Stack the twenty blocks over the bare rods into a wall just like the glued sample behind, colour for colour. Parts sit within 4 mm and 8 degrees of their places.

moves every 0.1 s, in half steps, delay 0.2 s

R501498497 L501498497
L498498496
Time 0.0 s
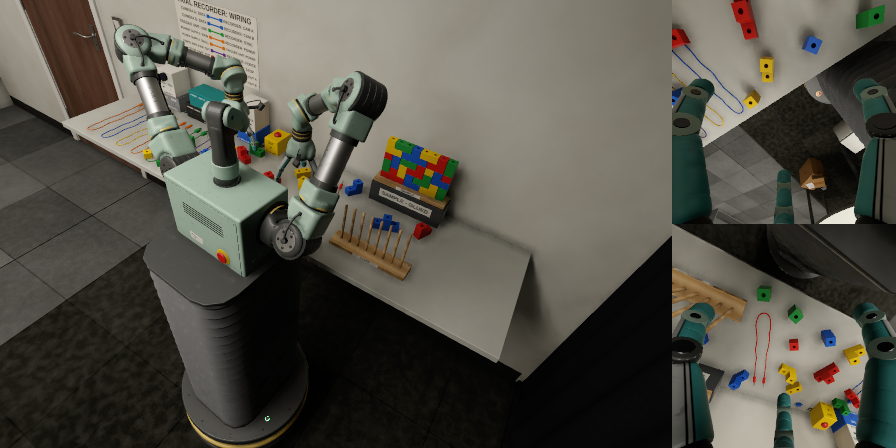C543 R489687505500600500418500558142t500418647i571541647m429541647e524592455 L430687554500600500582500442142t500582647i571459647m429459647e365608535

L493496499500498500500
L484496503502496499500
R500498496 L470498507502492499500
L455500512504488498500
L441502514504484498500
L430506515503480497500e431542484
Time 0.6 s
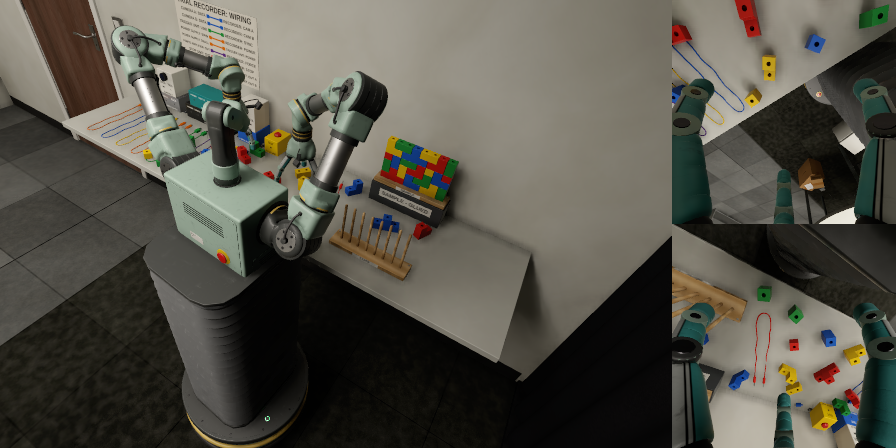C543 R489688505500600500418500558142t500418647i571541647m429541647e524592456 L426687556501600500583500445142t500582647i571459647m429459647e361609534

L421514515501478497500e422556483
L415522513500476496500e415570484
L414534509498476496500e415580484
L418544503496478495500e416592486
L427556499493480494500e421604492
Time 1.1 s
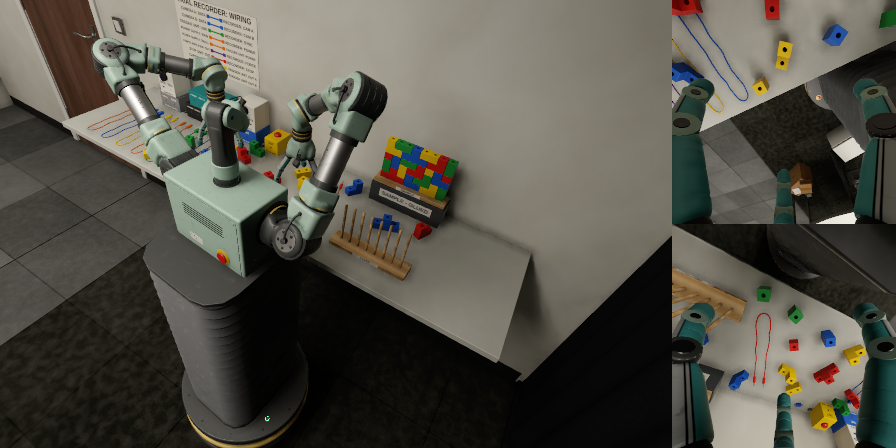C543 R489687505500600500418500558142t500418647i571541647m429541647e524592455 L410691559504600501591497459142t500582647i571459647m429459647e346620530

L439566493493482494500e429618500
L456574490490486493500e442628509
L474580488489490494500e456636520
L493584485489496494500e474636530
L513584485489500496500e493638543
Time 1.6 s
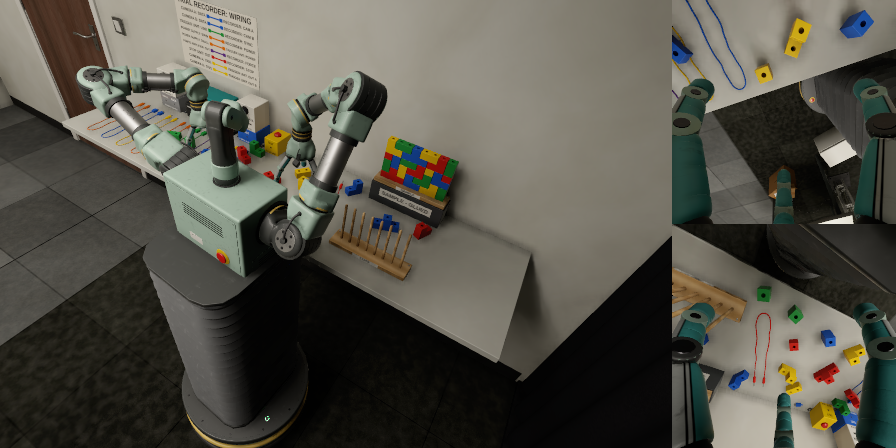C543 R489688505500600500418500558142t500418647i571541647m429541647e524592455 L400703559509600496594491468142t500582647i571459647m429459647e332642530

L532580483492506497500e511634552
L550574484493510499500
Re499502503 L561566485496516502500e545618569
L570556485499518503500e560604573
L576544487502522504500e569584574
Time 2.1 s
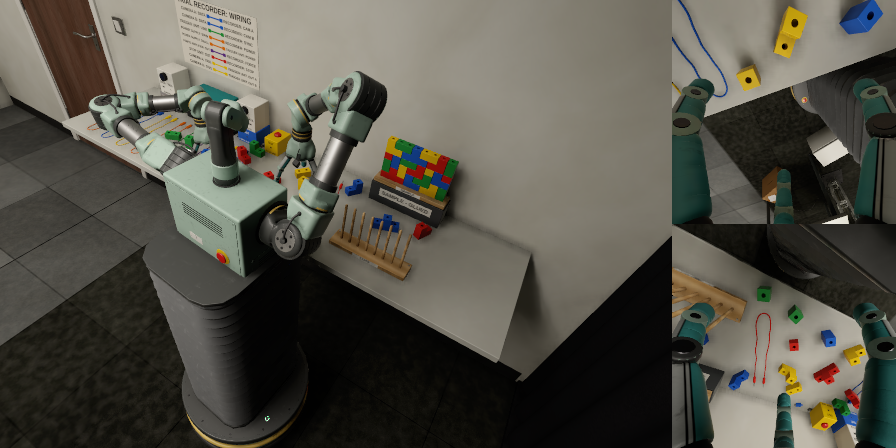C543 R489688505500600500418500558142t500418647i571541647m429541647e524592455 L405719556511599490593487466142t500582647i571459647m429459647e333667539

L578532488505522506500e576564575
L575524492508522507500e581550570
L572514493510522508500e584536567
L564508495512520508500e580522558
L557502495512518508500e574514551
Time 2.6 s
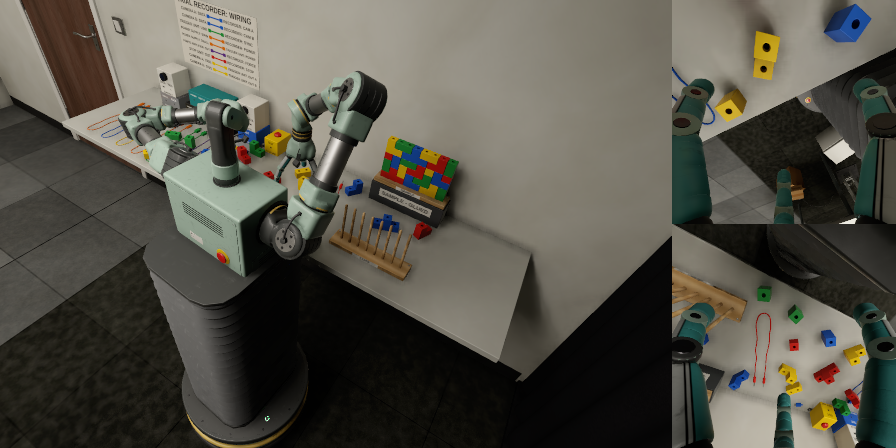C543 R489687505500600500418500558142t500418647i571541647m429541647e524592455 L419726555506599491588491453142t500582647i571459647m429459647e347680552

L548498495511516506500e563506541
L540496497511514506500e554502535
L531496496509510505500e543500526
L521496497506508504500e528500518
Le520498510
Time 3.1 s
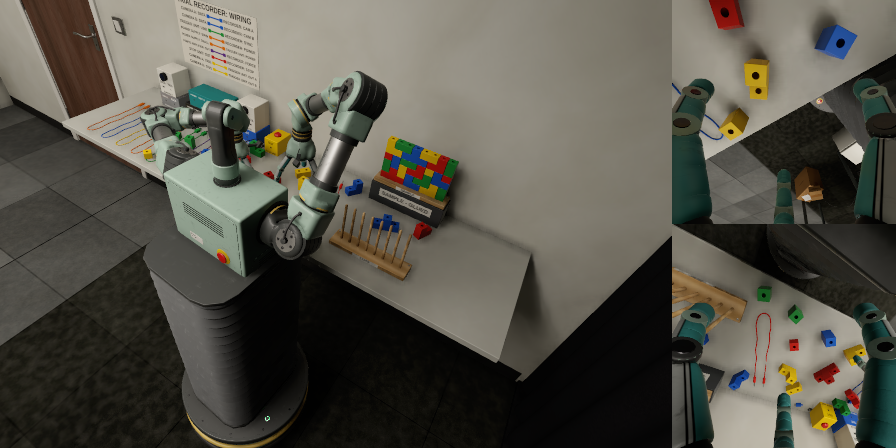C543 R489687505500600500418500558142t500418647i571541647m429541647e524592455 L428727555501600498583499444142t500582647i571459647m429459647e359681560

L505496497503502501500
hold
hold
hold
hold
